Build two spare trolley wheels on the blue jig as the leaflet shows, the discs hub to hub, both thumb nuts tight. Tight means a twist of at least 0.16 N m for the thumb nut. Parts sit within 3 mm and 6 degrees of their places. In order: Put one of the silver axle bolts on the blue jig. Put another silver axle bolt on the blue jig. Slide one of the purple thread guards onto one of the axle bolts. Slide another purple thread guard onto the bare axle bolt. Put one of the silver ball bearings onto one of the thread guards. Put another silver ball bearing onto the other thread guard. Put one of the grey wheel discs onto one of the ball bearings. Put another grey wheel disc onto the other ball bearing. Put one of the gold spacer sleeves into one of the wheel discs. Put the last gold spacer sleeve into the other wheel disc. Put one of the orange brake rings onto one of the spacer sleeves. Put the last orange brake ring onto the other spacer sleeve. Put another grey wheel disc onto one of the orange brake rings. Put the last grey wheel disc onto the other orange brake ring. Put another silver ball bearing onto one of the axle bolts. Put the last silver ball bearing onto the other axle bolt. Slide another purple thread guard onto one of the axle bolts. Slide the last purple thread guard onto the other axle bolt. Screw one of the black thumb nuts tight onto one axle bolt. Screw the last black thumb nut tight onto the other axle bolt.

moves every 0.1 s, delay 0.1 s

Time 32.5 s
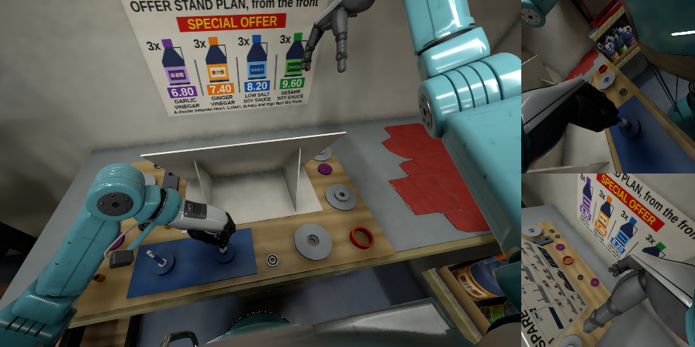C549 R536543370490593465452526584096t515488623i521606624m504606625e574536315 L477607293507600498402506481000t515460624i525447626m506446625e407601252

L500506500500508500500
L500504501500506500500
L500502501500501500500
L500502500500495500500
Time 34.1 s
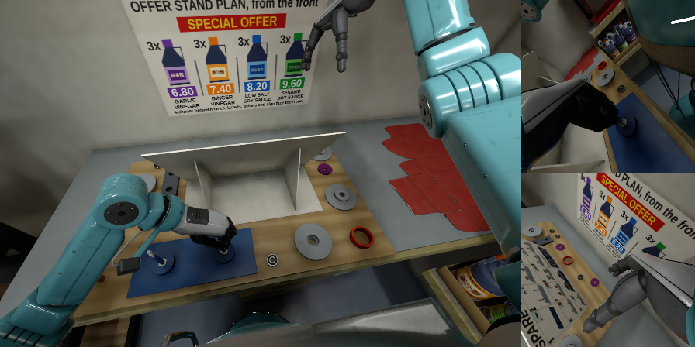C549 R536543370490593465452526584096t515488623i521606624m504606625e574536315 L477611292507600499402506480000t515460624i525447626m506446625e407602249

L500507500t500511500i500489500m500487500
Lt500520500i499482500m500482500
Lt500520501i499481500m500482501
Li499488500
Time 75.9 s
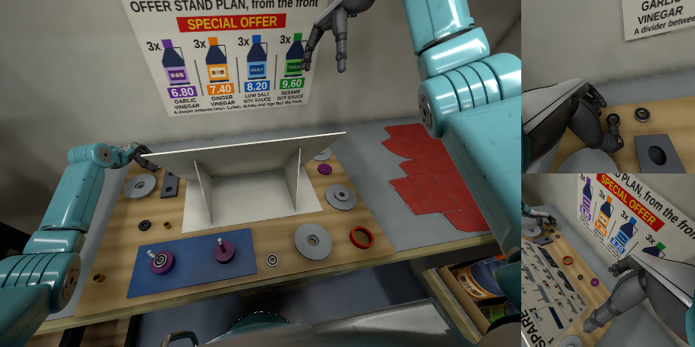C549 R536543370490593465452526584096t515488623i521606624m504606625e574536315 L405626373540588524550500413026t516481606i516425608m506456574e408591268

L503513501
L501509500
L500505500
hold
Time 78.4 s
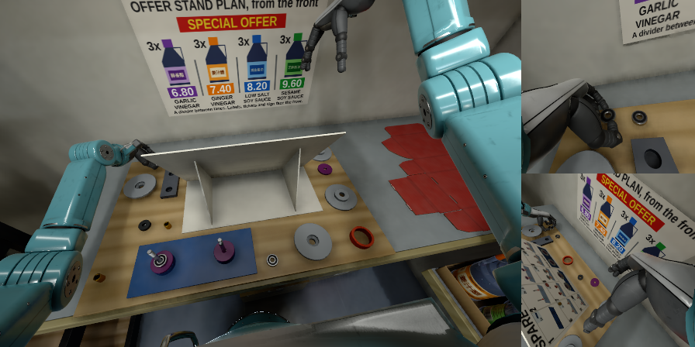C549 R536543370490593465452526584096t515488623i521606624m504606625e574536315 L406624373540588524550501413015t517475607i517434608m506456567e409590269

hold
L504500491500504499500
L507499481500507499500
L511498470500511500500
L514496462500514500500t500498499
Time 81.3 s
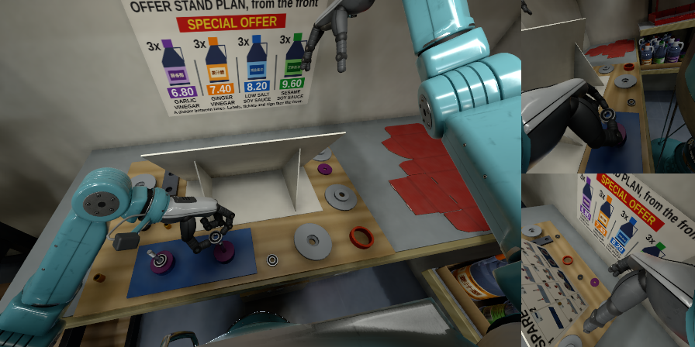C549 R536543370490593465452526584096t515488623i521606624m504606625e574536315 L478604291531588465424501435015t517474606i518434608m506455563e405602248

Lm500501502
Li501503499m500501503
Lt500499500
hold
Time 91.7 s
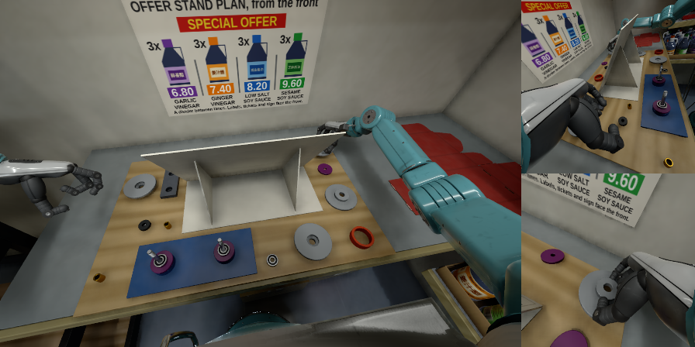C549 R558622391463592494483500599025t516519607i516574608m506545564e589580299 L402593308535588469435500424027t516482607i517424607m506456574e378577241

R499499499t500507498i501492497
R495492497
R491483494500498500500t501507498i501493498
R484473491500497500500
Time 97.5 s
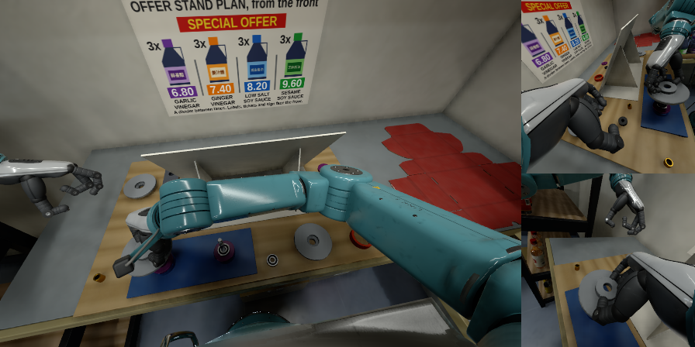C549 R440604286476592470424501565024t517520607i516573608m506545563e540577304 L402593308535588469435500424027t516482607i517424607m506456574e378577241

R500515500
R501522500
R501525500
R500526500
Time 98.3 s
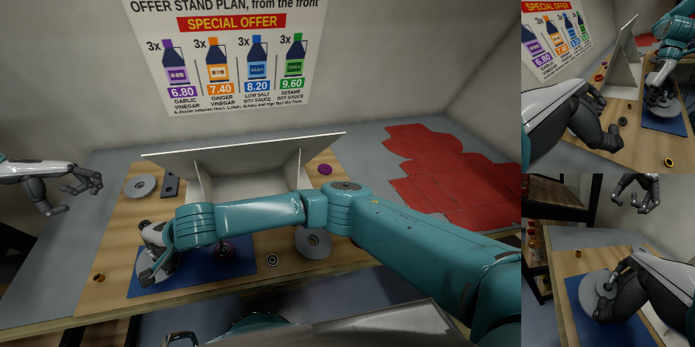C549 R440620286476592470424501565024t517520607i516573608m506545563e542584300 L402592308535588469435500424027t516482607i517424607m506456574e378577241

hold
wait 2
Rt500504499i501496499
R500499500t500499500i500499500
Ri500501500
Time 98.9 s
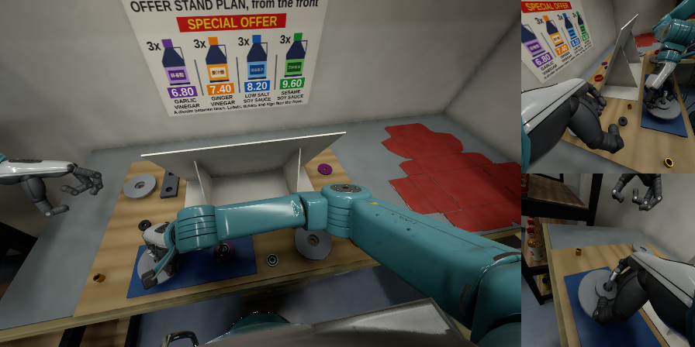C549 R440621286476592470424501565024t517520607i517573608m506545563e542585300 L402592308535588469435500424027t516482607i517424607m506456574e378577241

Rt500498500i500502500
R500499500t498498500i500502500
R500497500t498497500i500503499
R500492500t499494504i499506504m500499504
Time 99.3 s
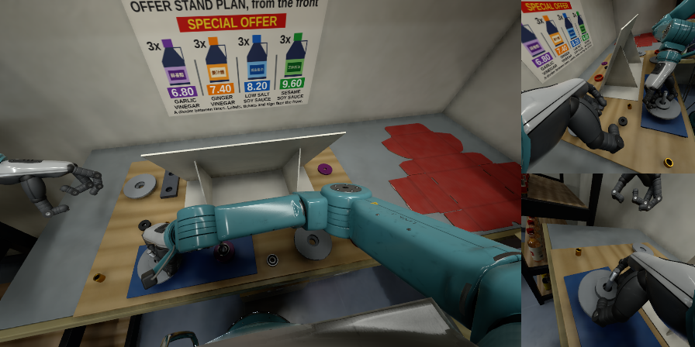C549 R440621286476592470424501565028t516517607i516575608m506545563e542585300 L402592308535588469435500424027t516482607i517424607m506456574e378577241

R500487500t500496504m500498507
R500480500m500498507e497488507
R501474501t500499501m500500506
R503471503m500501505
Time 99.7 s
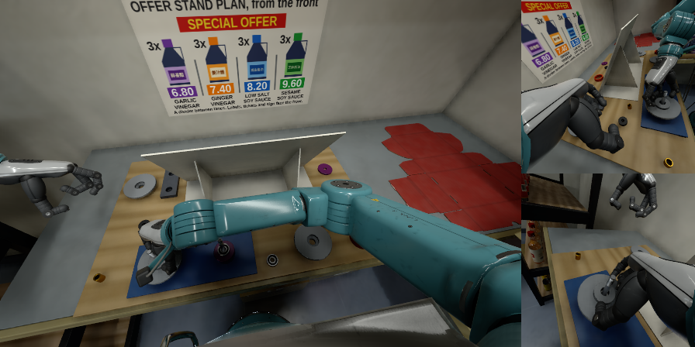C549 R440616286475592470424501565034t515513611i515581612m506543569e542582301 L402593308535588469435500424027t516482607i517424607m506456574e378577241

R505473506
R508479509
R509485511
R506492507
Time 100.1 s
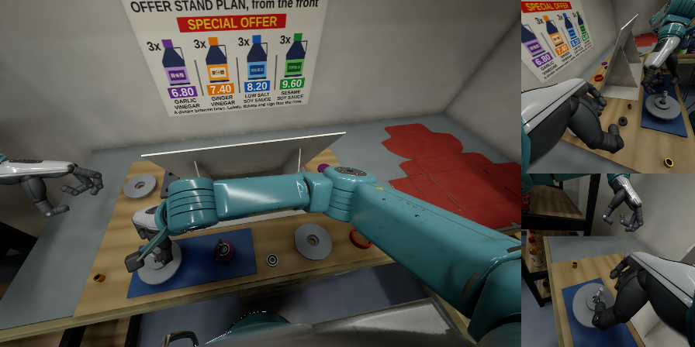C549 R443604289476592470424501565035t515512611i515581612m506543574e543577306 L402593308535588469435500424027t516482607i517424607m506456574e378577241

hold
hold
hold
hold
R513498504
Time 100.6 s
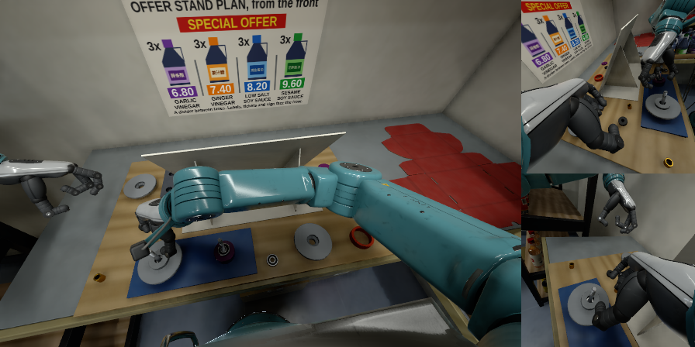C549 R444603290476592470424501565035t515512611i515581612m506543574e544576306 L402593308535588469435500424027t516482607i517424607m506456574e378577241

R527495508
R541493512
R549493514e549494507
R553494514500499500500e555491504
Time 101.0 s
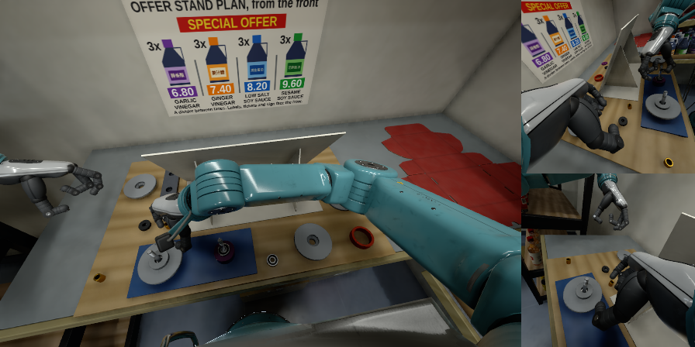C549 R454601293475592470424500565035t515512611i515581612m506543574e554576308 L402593308535588469435500424027t516482607i517424607m506456574e378577241

R553494514500497500500
R554496513499495499500
R554498513499494499500
R554500513500494499500
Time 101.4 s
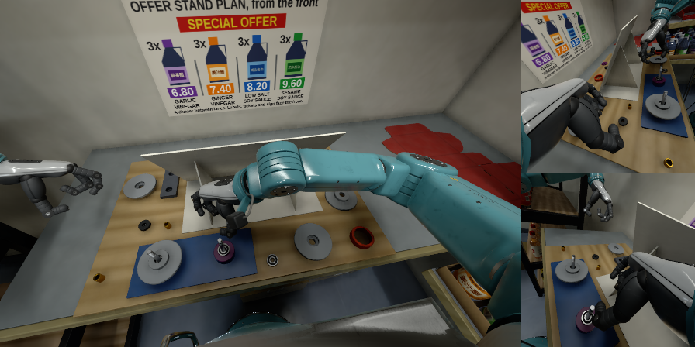C549 R476598299476592470422500562035t515512611i515581612m506543574e578572307 L402592308535588469435500424027t516482607i517424607m506456574e378577241

R554501513500494500500
R554503513500494500500
R553505512500494500500
R553508513500494499500
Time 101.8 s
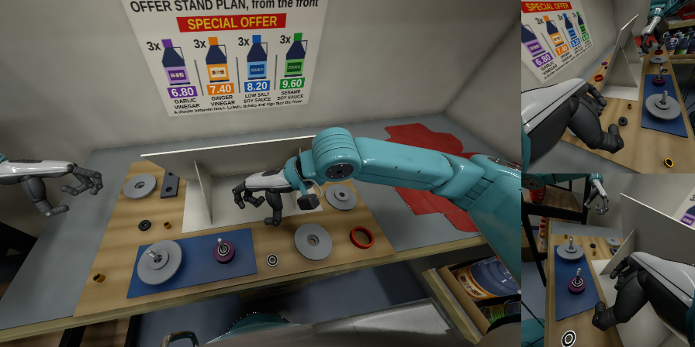C549 R500599304479592468417500555035t515512611i515581612m506544574e602567298 L402592308535588469435500424027t516482607i517424607m506456574e378577241

R552510514500494499500
R552511515500493500500
R551512516500493500500
R550514519500494499500
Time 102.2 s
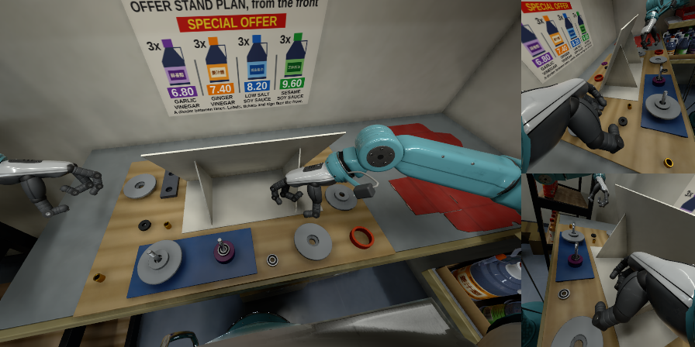C549 R522603310482593467412500548035t515512611i515581612m506544574e618560285 L402592308535588469435500424027t516482607i517424607m506456574e378577241

R548515522500494499500
R546516525500493500500
R544516528500493500500e501498499
R542516532500495499500
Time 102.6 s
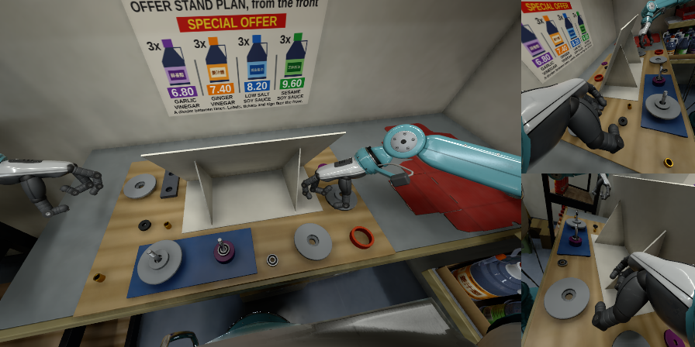C549 R543609319485593465408500540035t515512611i515581612m506543574e623558278 L402592308535588469435500424027t516482607i517424607m506456574e378577241

R540514536501497499500
R536513539
R533511540
R525508533
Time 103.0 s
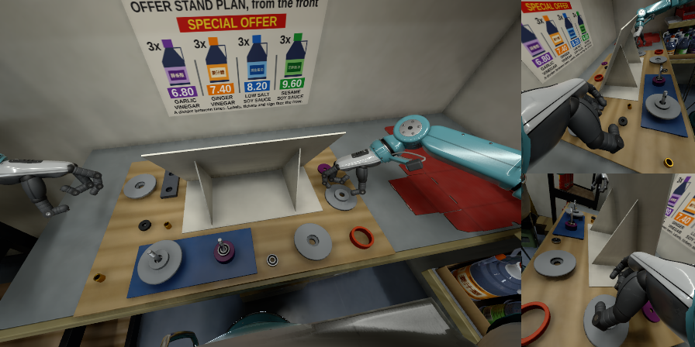C549 R560615334486593465406499535035t515512611i515581612m506544574e620560282 L402593308535588469435500424027t516482607i517424607m506456574e378577241

R516505524
R508502513
hold
hold
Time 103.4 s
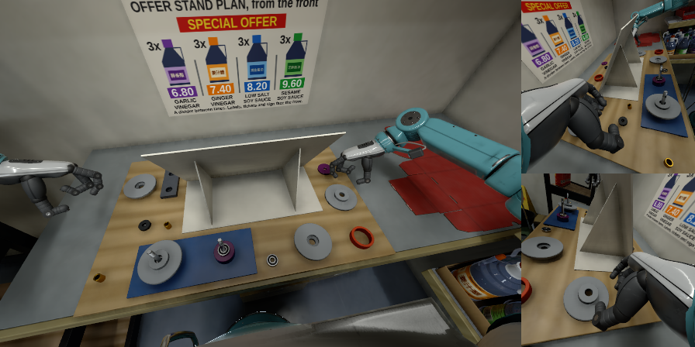C549 R568617344486593465406500535035t515512611i515581612m506544574e615562288 L402593308535588469435500424027t516482607i517424607m506456574e378577241

hold
hold
hold
hold
R497504493
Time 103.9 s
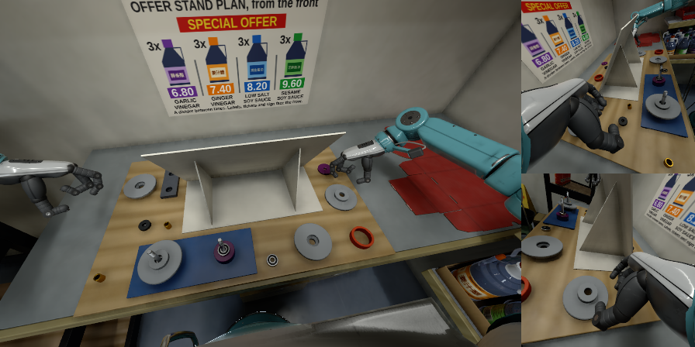C549 R568617344487593465406500535035t515512611i515581612m506543574e615562288 L402593308535588469435500424027t516482607i517424607m506456574e378577241

R495509486
R494515484
R494518486
R496518490
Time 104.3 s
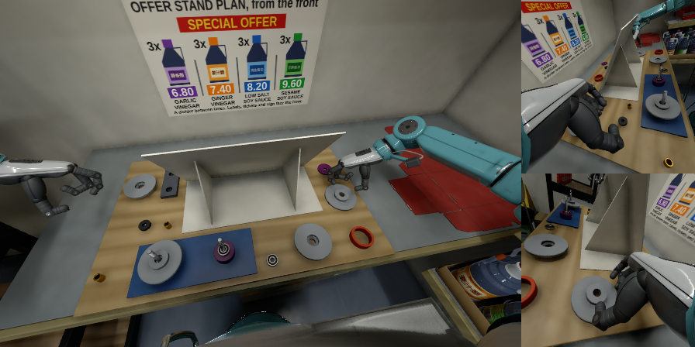C549 R566622339487593465406500535035t515512611i515581612m506543574e617563285 L402593308535588469435500424027t516482607i517424607m506456574e378577242

R498516494
R499513497
R499510499t500503497i500497496
R500506500t501505496i501495496
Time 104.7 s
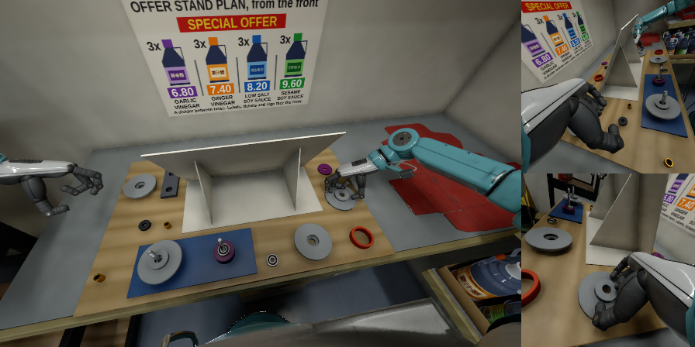C549 R565628337487593465406500535035t515512611i515581612m506543574e617565283 L402593308535588469435500424027t516482607i517424607m506456574e378577241

R500505499
Rt500505498i501496499
Rt500505499i500495499
Rt500505500i500495500
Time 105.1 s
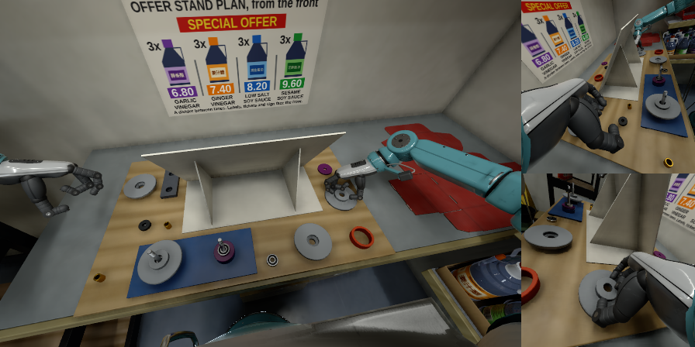C549 R565629337487593465406500535027t517518607i517576608m506543574e617566283 L402593308535588469435500424027t516482607i517424607m506456574e378577241

Rt500499500i500498500
Rt499502500i500498500
R499501500499499500500t500505499i501495498m500500497
Rt500508499i501493498
Rm500500497
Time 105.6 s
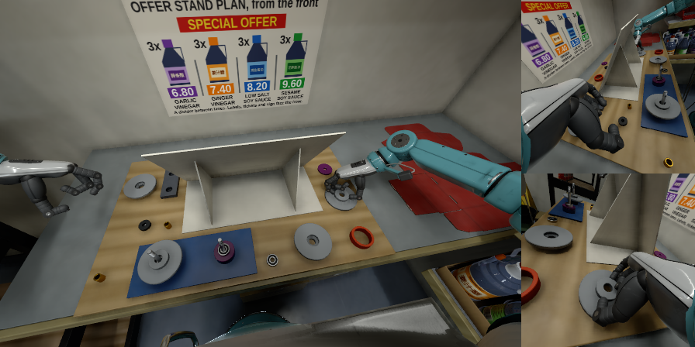C549 R565629337487593464406500534025t516519606i517573607m506544572e617566284 L402593308535588469435500424027t516482607i517424607m506456574e378577242

Rt500508498i501493498m500500497
Rm500500497
Rm500500497
Rt500507499m500500497
Rm500500497
Rm500500497
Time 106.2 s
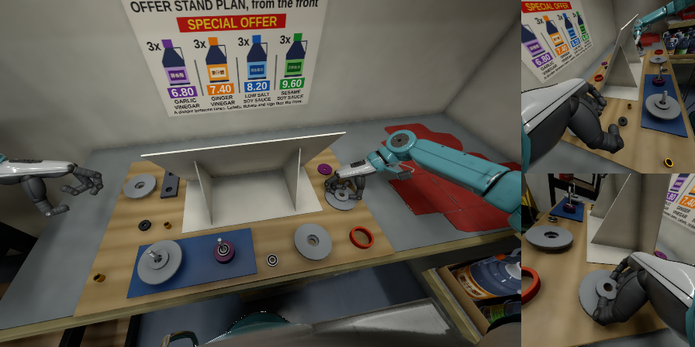C549 R565629337488593464406500534024t516519606i517573607m506544567e616566284 L402593308535588469435500424027t516482607i517424607m506456574e378577241

R500500500m500500497
R500497500m500501498
R500493500i501494499
R500489500t500504499i500496499m500501499
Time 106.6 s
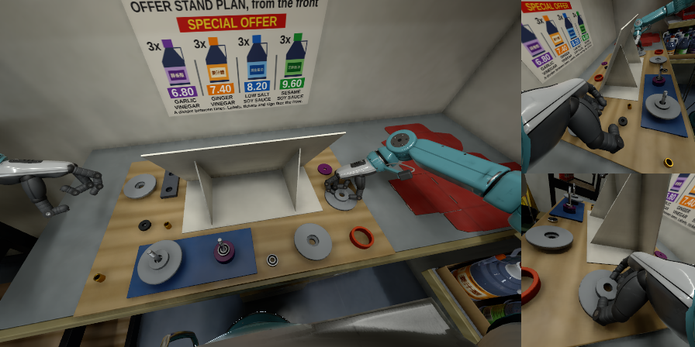C549 R565629336488593464406501534024t516519607i517573607m506544564e617566284 L402593308535588469435500424027t516482607i517424607m506456574e378577241

R500488500t500503499i500497499
R500487500m500500501
R500487500
R501491500t501504499i501495499
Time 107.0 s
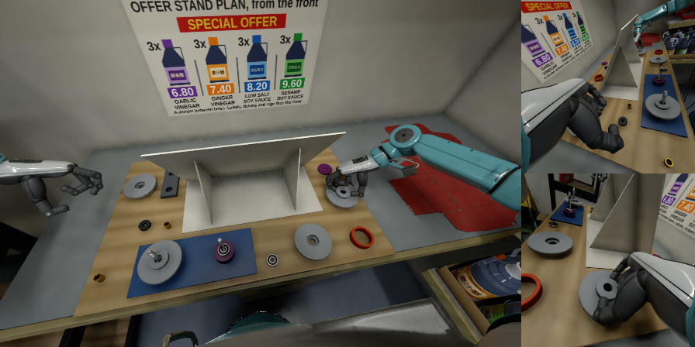C549 R565623336487593465406500534025t516520607i516574608m506545563e618564283 L402593308535588469435500424027t516482607i517424607m506456574e378577241

Rt501505499e502495500
Rt501506498i501494498m500500499
Ri501493498
R499500499t501507498
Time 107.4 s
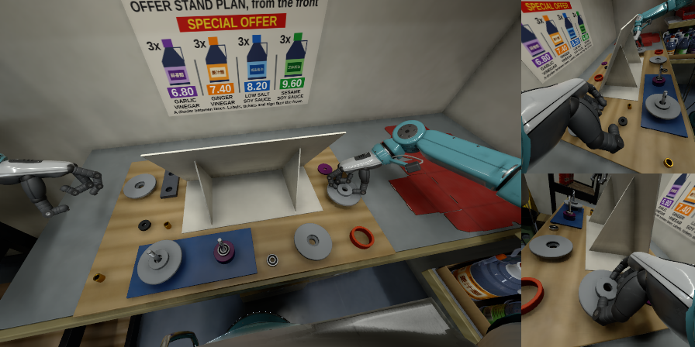C549 R565622336487593465406500534025t516520607i517574608m506545564e619562283 L402592308535588469435500424027t516482607i517424607m506456574e378577241

R494498493i501492498
R488496486
R480493478
R473492471
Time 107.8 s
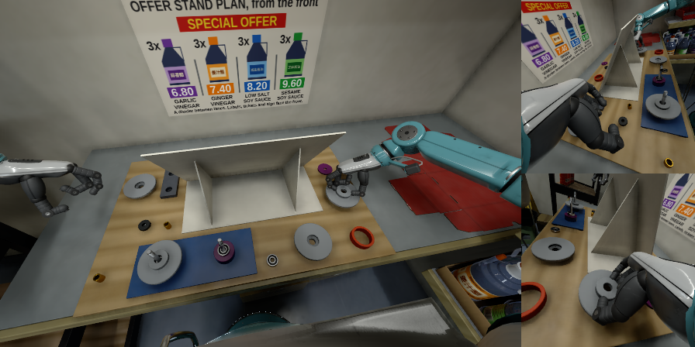C549 R562621333487593464406500534024t517520606i516573608m506545563e620562282 L402592308535588469435500424027t516482607i517424607m506456574e378577241

R469490469
R468489471
R467489473
R466489474
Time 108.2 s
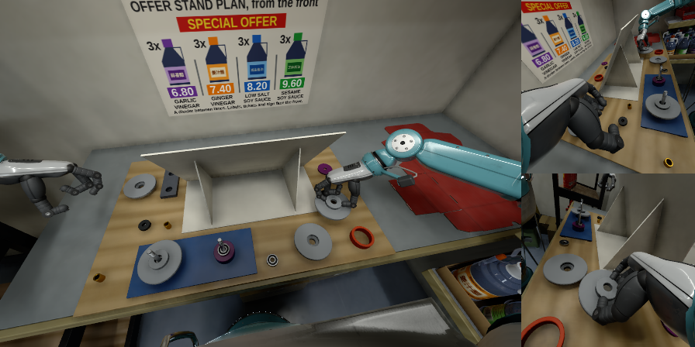C549 R548616320488593465406501534024t517520606i516573608m506545563e623559278 L402592308535588469435500424027t516482607i517424607m506456574e378577241

R464488476
R463488478499500501500
R463488479e491503512
R462487480e488503516
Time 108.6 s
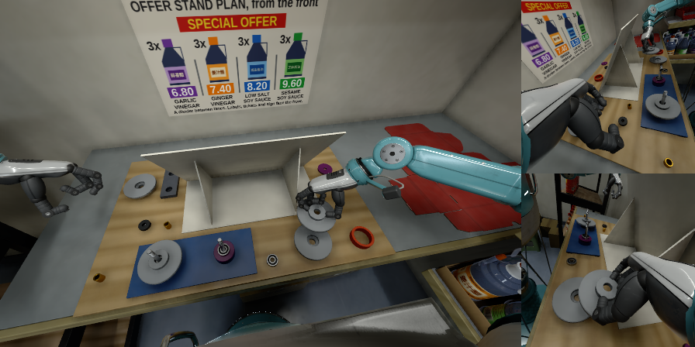C549 R535612311488593464406501534024t517520606i516573608m506545563e622560280 L402592308535588469435500424027t516482607i517424607m506456574e378577241

R461487482
R461488483
R460488485
R459488486
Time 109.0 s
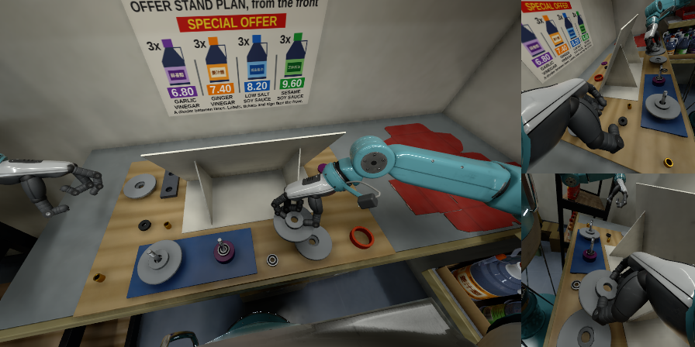C549 R519607303487592464406501534024t517520606i516573608m506545563e615563288 L402593308535588469435500424027t516482607i517424607m506456574e378577241

R459489487
R459491488
R458492488
R457493489
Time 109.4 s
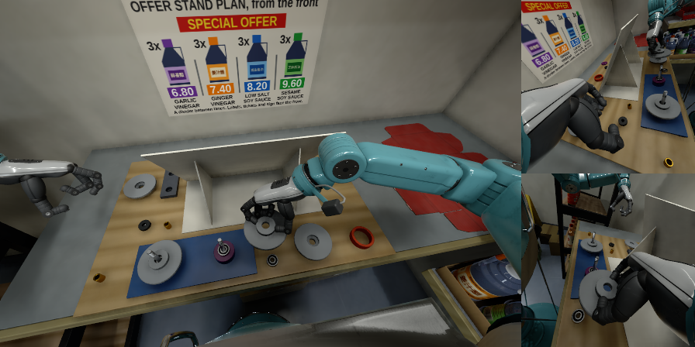C549 R501603297487592464406501534024t517520606i516573608m506545563e601568298 L402592308535588469435500424027t516482607i517424607m506456574e378577241

R457496489
R459499489
R468500491
R479501494e480502505
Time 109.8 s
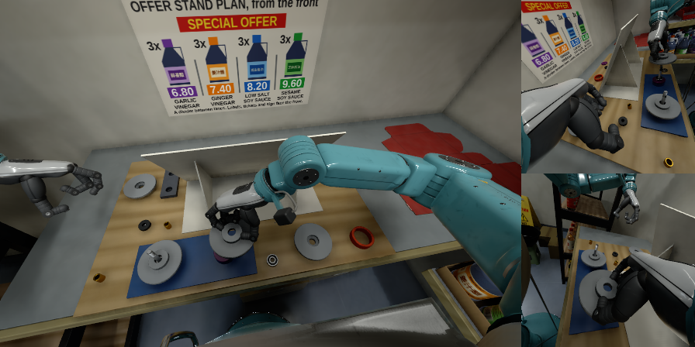C549 R483601293488592464406501534024t517520606i516573608m506545563e583572306 L402592308535588469435500424027t516482607i517424607m506456574e378577241

R491501497e492500502
Re499500501
R500500500
hold
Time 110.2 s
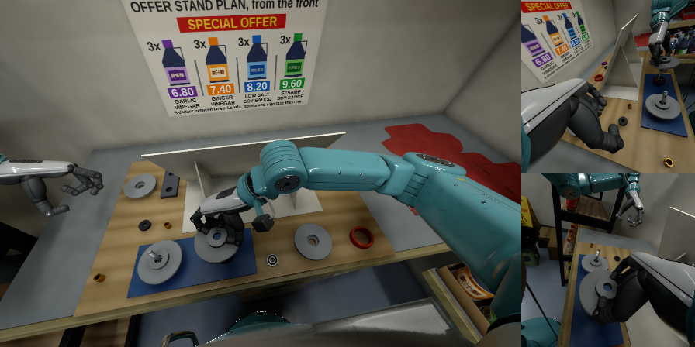C549 R477601291487592464406500534024t517520606i516573608m506545563e578572307 L402593308535588469435500424027t516482607i517424607m506456574e378577241

hold
hold
R500500500t499507498
hold
hold
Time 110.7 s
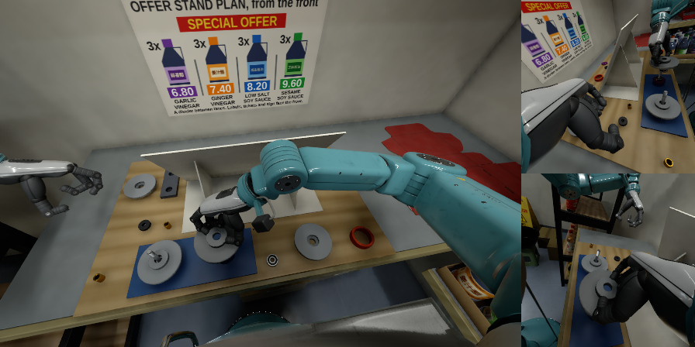C549 R477601291487592464406500534024t516520606i516573608m506545563e578572307 L402592308535588469435500424027t516482607i517424607m506456574e378577241

R500502502
R500505504501500499500
R501507503
R500507501501500500500
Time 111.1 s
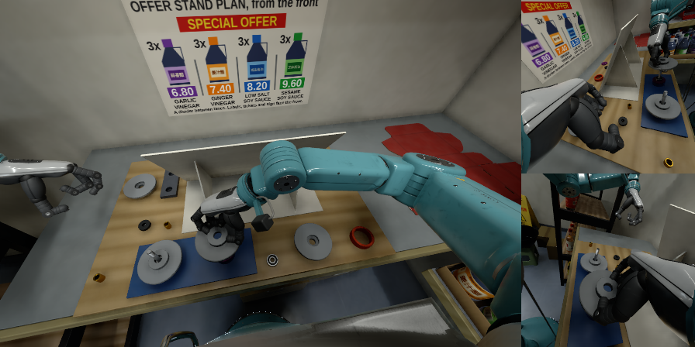C549 R477603292488593465406501534024t516520606i516573608m506545563e578572307 L402592308535588469435500424027t516482607i517424607m506456574e378577241

R500508500
R500509500
R500515500
R500521500
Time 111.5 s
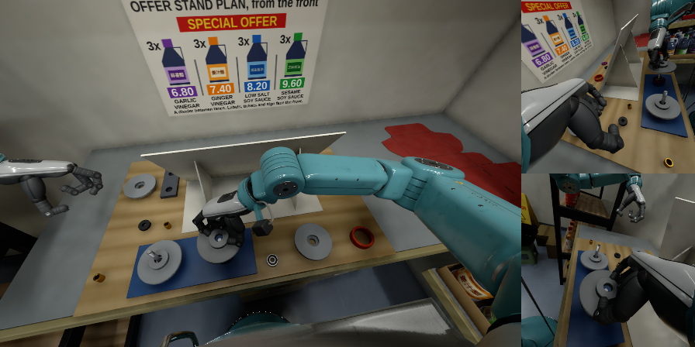C549 R477607292487593465406500534024t516520606i516573608m506545563e578574306 L402592308535588469435500424027t516482607i517424607m506456574e378577241

R500525500
R501526500
R500521500
R500515499
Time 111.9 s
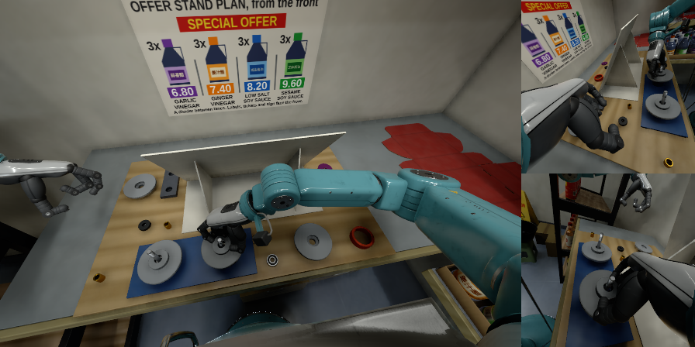C549 R477617292488593465406500534024t516520606i516573608m506545563e579579303 L402592308535588469435500424027t516482607i517424607m506456574e378577241

R500510500
R500508500
hold
R500501500
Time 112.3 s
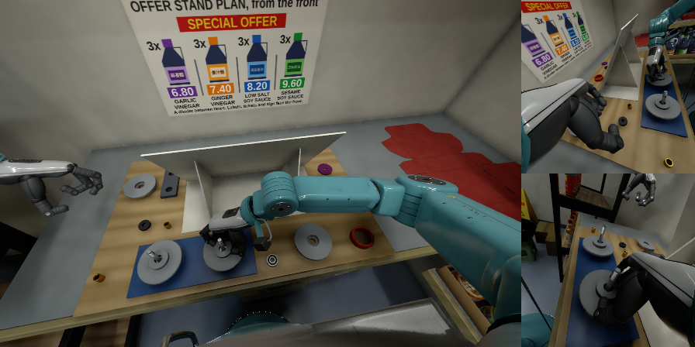C549 R477621292487593465406500534024t516520606i516573608m506545563e579581302 L402592308535588469435500424027t516482607i517424607m506456574e378577241

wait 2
R500500500t501503500i501496499
Rt500499500i500499500
Rt499499500i500501500
R500499500t498498500i500502500
